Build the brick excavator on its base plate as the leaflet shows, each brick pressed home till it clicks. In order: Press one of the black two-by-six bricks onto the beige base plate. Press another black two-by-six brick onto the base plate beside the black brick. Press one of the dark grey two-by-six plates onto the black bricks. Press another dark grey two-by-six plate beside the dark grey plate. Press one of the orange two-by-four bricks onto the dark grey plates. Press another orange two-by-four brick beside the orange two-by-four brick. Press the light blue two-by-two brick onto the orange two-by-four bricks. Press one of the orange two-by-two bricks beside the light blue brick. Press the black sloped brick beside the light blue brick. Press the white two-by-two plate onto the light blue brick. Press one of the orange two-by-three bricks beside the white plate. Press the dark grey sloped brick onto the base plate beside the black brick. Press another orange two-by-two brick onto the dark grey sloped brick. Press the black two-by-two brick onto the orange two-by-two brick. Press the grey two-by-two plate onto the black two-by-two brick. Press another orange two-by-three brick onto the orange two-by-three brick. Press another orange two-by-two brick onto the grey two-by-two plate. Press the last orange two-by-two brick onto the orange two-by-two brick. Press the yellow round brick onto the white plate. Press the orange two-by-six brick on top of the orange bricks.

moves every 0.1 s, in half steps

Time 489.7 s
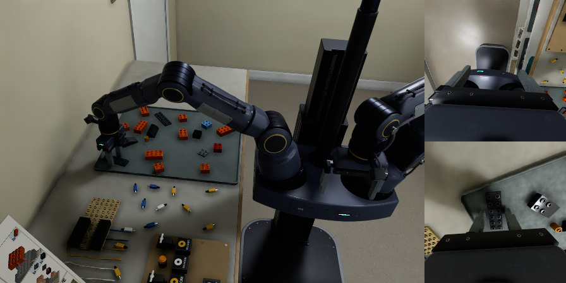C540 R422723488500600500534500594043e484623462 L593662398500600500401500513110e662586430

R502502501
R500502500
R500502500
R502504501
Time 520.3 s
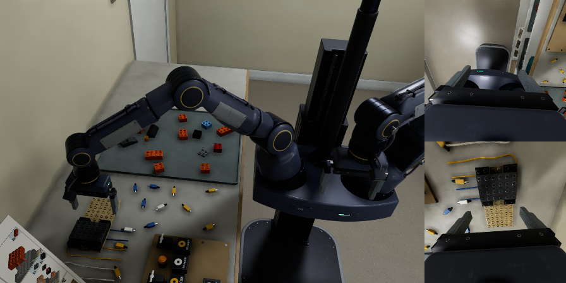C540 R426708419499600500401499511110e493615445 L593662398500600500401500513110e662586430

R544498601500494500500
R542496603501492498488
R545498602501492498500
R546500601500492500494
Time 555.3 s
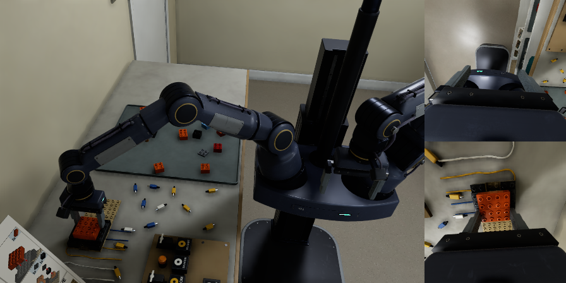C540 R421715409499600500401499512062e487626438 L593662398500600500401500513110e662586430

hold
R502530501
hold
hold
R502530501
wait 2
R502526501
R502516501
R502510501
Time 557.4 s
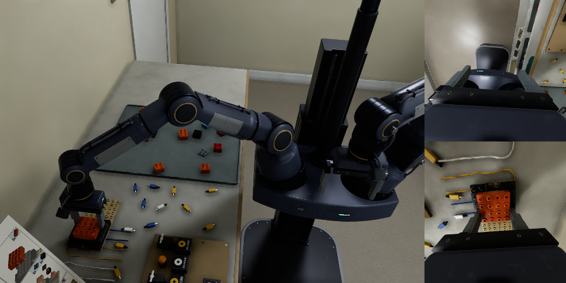C540 R421715409499600500401499512068e488625438 L593662398500600500401500513110e662586430

hold
hold
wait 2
R502490501
R503482500
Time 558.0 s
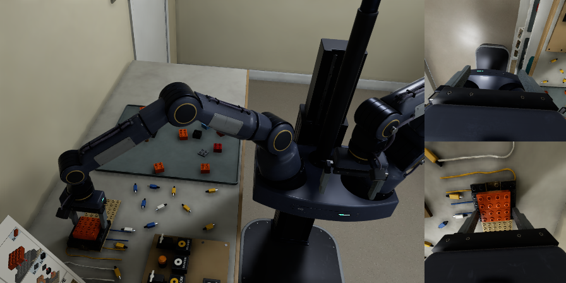C540 R421715409500600501401500512076e488625438 L593662398500600500401500513110e662586430

R503466500
R506454505
R518456528
R534466554
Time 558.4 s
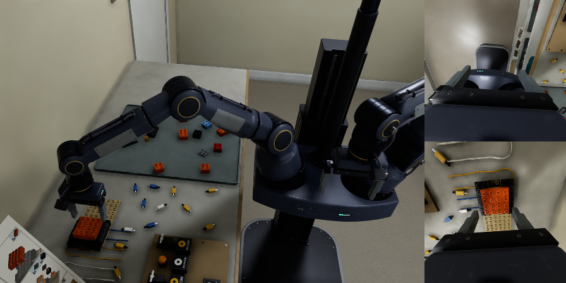C540 R423707411500600501401499512076e490620440 L593662398500600500401500513110e662586430

R547480575
R554492586
R557500591
R557502591
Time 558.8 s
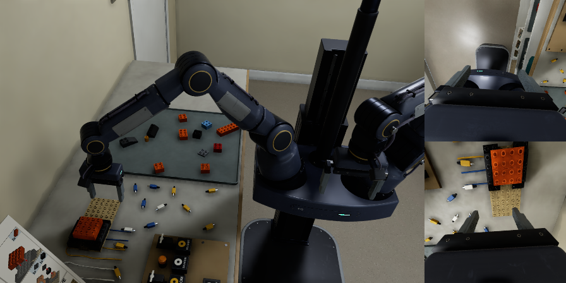C540 R432705426499600501401499512076e498608450 L593662398500600500401500513110e662586430

R558502592500504500500
R558502592500508500496
R560502591500512500500
R560500591501514498492
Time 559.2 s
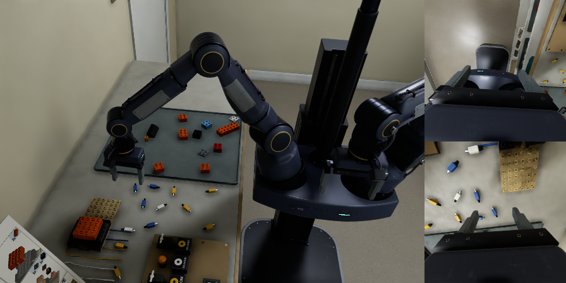C540 R444706445499600500401499516076e507599459 L593662398500600500401500513110e662586430

R558498587501516498500
R557500591500516500487
R556500593500516500500
R556500593500518500496
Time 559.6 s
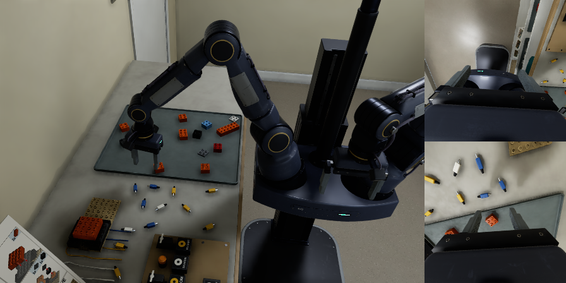C540 R457706467499600501404499528063e514594464 L593662398500600500401500513110e662586430

R556500593501518498500
R556500593501516498496
R557500591500516500500
R557498591500516500495
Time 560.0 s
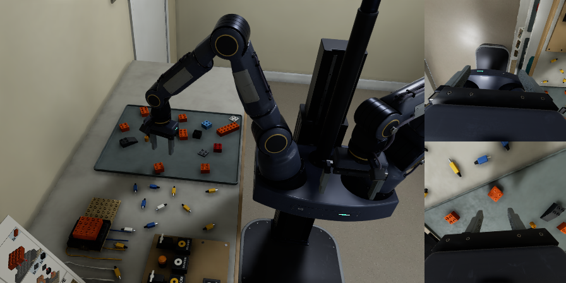C540 R469707486499600501408499540055e519591467 L593662398500600500401500513110e662586430

R558500590500516500500
R560502591500516500496
R560500588501516498500
R560500591501518498500
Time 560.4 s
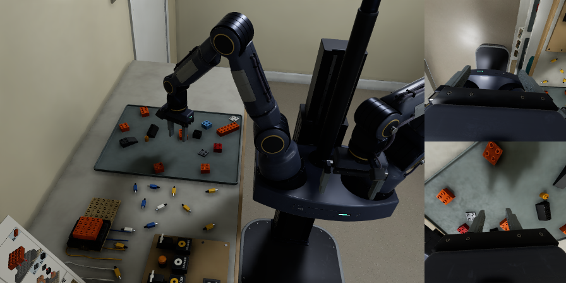C540 R481707505500600501414499551046e520591469 L593662398500600500401500513110e662586430

R558500590500518500500
R558502590500516500500
R560504591500516500500
R558508584501516498503
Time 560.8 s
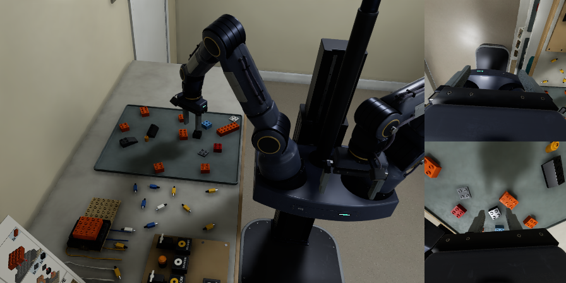C540 R493708524500600500421500561046e514595473 L593662398500600500401500513110e662586430

R556514580501516498500
R548520574500514500500
R541520563500510500500
R531514547500506500503
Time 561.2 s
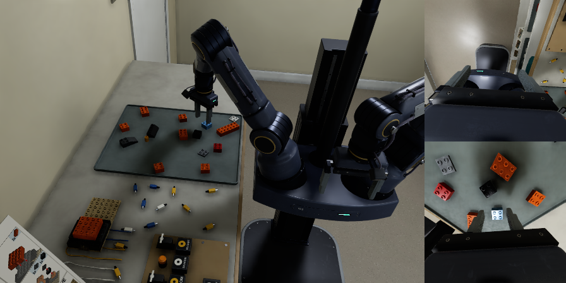C540 R503712540500600500427500569049e506601481 L593662398500600500401500513110e662586430

R523508532503504500494
R513504519
R506502508
hold
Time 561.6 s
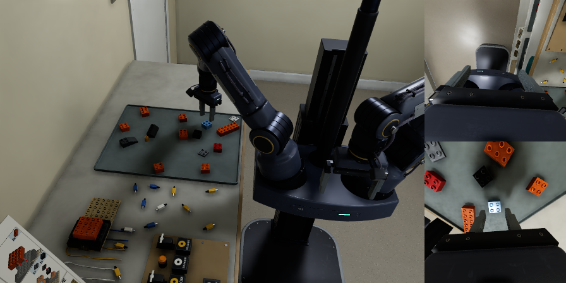C540 R506713544501600501428500570043e504604485 L593662398500600500401500513110e662586430

hold
hold
hold
hold
hold
hold
R501500498
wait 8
R500500500499500502500
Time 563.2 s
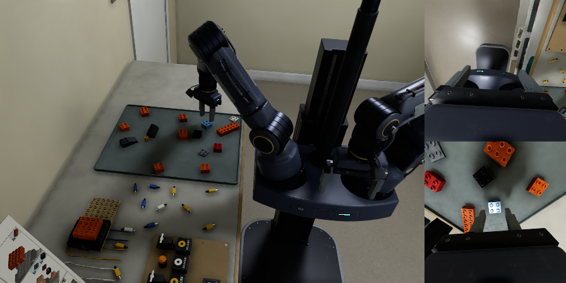C540 R506713544501600501428500570043e504604485 L593662398500600500401500513110e662586430

R500504500
R501512498
R501518496
R501522496499500502500
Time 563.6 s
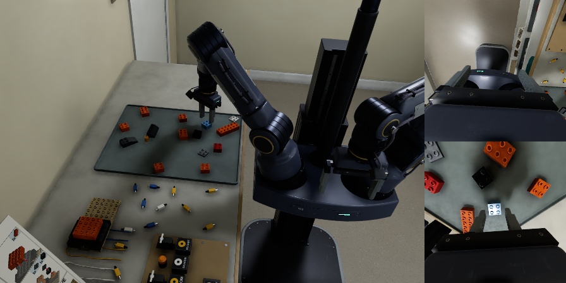C540 R505716544500600501428500570043e503605486 L593662398500600500401500513110e662586430

R501524498
R502524501
R502522501
R500514500
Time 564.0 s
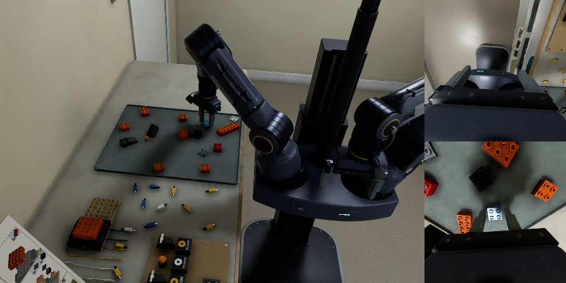C540 R505721544500600500428500570043e502608489 L593662398500600500401500513110e662586430

R500506500
hold
R502500501
hold
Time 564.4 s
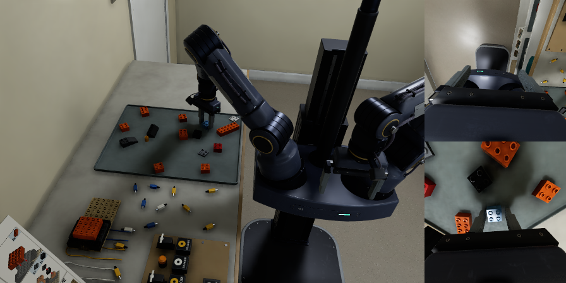C540 R505722544500600500428500570043e501608489 L593662398500600500401500513110e662586430

hold
R503498500500500500460
R503498500500500500460
R501498498500500500460
hold
R503498500500500500463
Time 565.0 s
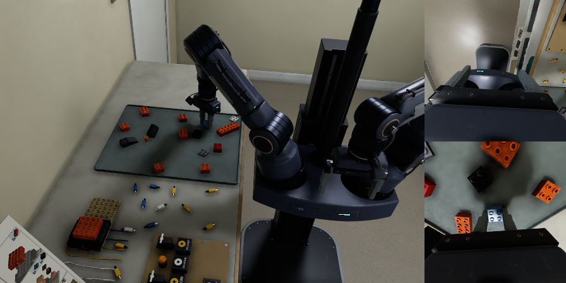C540 R505722544500600500428500570031e501608489 L593662398500600500401500513110e662586430

hold
hold
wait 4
R500492500
R500482500
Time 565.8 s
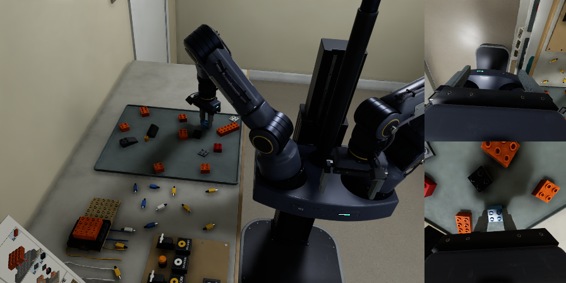C540 R505721544500600500428500570030e501608489 L593662398500600500401500513110e662586430

R500466500
R499454494
R487454471
R474462447500502500500
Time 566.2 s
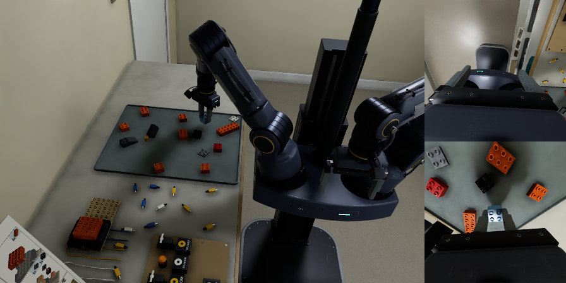C540 R503713540500600500428499570030e505603483 L593662398500600500401500513110e662586430

R460476426500506500500
R454488415500510500500
R447492410500516500500
R444492407499520502500
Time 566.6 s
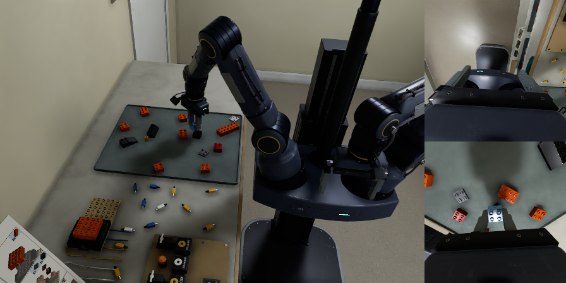C540 R494710524500600501434499575030e512596472 L593662398500600500401500513110e662586430

R446490411499522502500
R447488410498524499500
R447490410498526499500
R443492409499526502500
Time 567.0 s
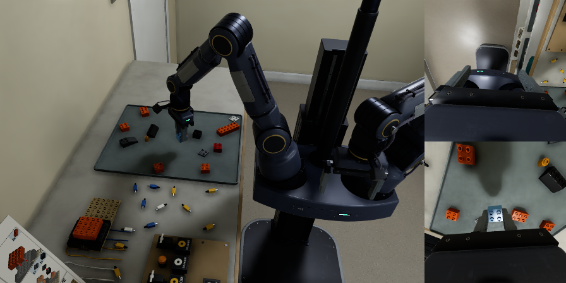C540 R480708502500600501449500586030e519592468 L593662398500600500401500513110e662586430

R446492411499526502500
R449490411500526500500
R450488410500526500500
R449488411499526502500
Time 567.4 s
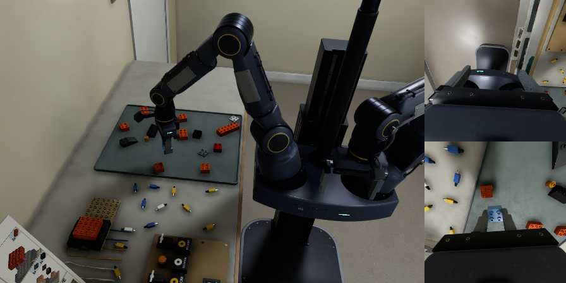C540 R469706483500600501466499594030e521591466 L593662398500600500401500513110e662586430

R447488410499526502500
R448490413500524500500
R448492413500526500500
R449494411499526502500
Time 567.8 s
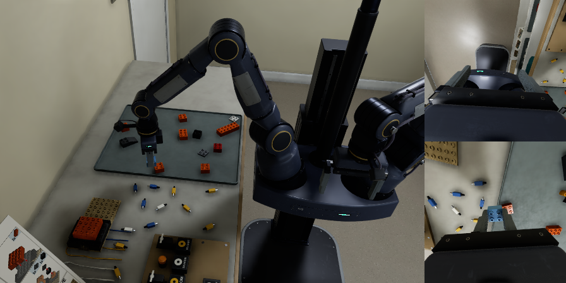C540 R457704464500600501484499599030e516593463 L593662398500600500401500513110e662586430

R447492410499524502500
R449490411499524502500
R447488410499526502500
R449490411500524500500
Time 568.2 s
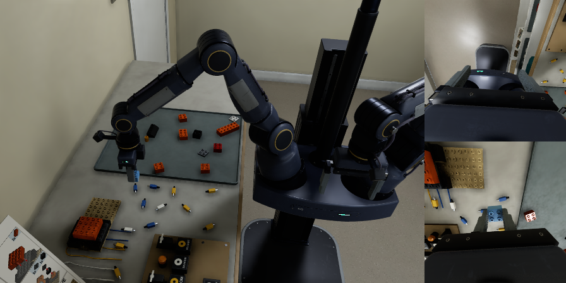C540 R446703445500600501502499600030e510597455 L593662398500600500401500513110e662586430

R449496411500520500500
R449500414499514502500
R449502411
R449502411499502502500
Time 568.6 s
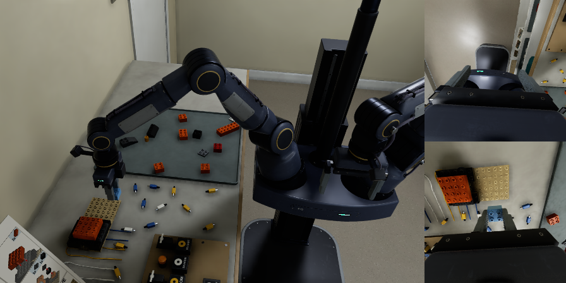C540 R434703426500600501511499599030e502605445 L593662398500600500401500513110e662586430

R453502419
R458502429
R466506444
R478510458
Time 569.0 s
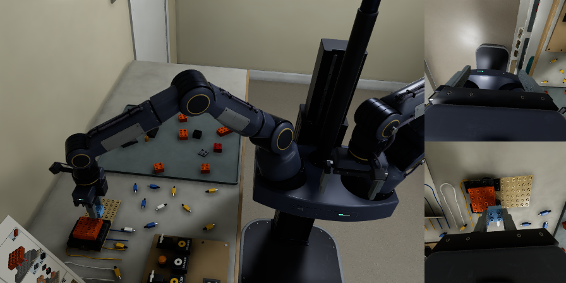C540 R426704412500600501511499599030e496616436 L593662398500600500401500513110e662586430

R488510477
R498508493
R502506501
R502504501
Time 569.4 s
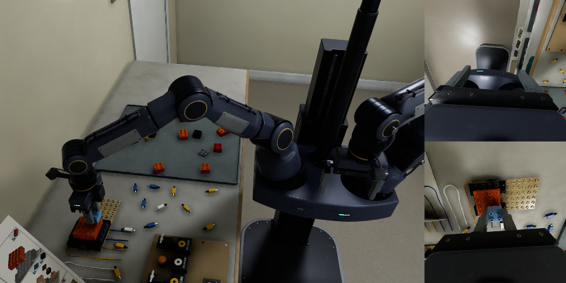C540 R425707409500600501511499599030e494619434 L593662398500600500401500513110e662586430

hold
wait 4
R503496503
hold
hold
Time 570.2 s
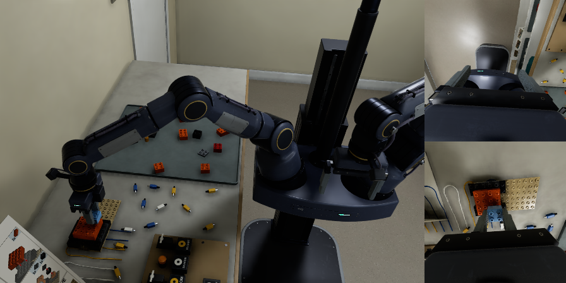C540 R425707409500600501511499599030e494619434 L593662398500600500401500513110e662586430

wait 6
R502500501
hold
R502502501498502499500
R502504501
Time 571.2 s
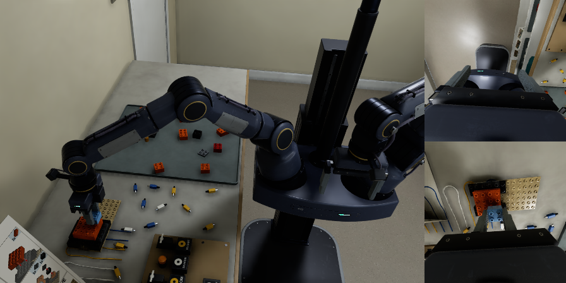C540 R425707409500600500512500599030e494619434 L593662398500600500401500513110e662586430

R502504501
R502504501
hold
R503502503
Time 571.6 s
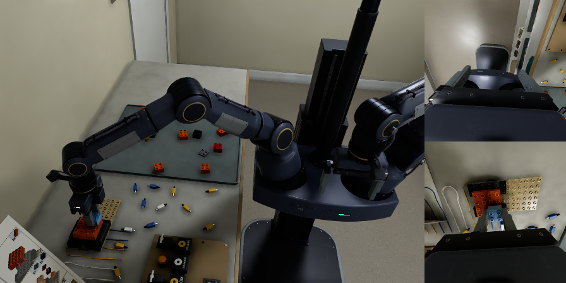C540 R425709409500600500512500599030e493620434 L593662398500600500401500513110e662586430

hold
hold
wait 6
R501498498500498500500
hold
